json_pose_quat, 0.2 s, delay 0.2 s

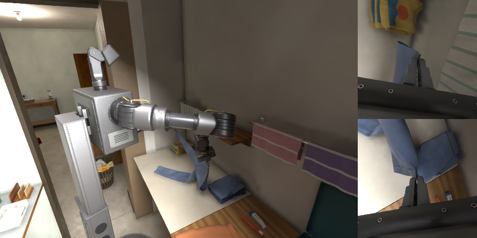R 487 -336 243, 31 3 -95, 84 -48 26, 3. L 664 168 284, 70 -8 -71, 69 -21 70, 4. Base. Camera -247 -925 874, 62 71 -33, 74 -67 -5
{"right": {"position": [0.487, -0.336, 0.243], "rotation": [0.068, 0.848, 0.506, 0.143], "gripper": 0.003}, "left": {"position": [0.664, 0.168, 0.284], "rotation": [0.265, 0.730, 0.568, 0.273], "gripper": 0.004}, "base": [0.000, 0.000, 0.000]}

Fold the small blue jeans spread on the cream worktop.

{"right": {"position": [0.471, -0.340, 0.224], "rotation": [0.067, 0.839, 0.525, 0.124], "gripper": 0.005}, "left": {"position": [0.656, 0.155, 0.269], "rotation": [0.255, 0.734, 0.573, 0.260], "gripper": 0.007}}
